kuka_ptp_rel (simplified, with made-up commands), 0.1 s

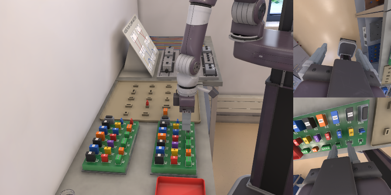R joints 8 38 35 89 0 18 53, 438 -240 82, 0 0 -100, -87 -49 0, 34. L joints 1 37 24 76 0 44 -1, 523 196 193, 0 0 -100, 0 -100 0, 94. Torso joints 831. Base. Camera 1205 176 644, -70 -54 -46, -59 81 -4

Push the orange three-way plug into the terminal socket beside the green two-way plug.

R: PTP_REL {A1 3.04, A2 -1.18, A3 0.69, A4 1.52, A5 0.00, A6 -1.04, A7 -3.04}
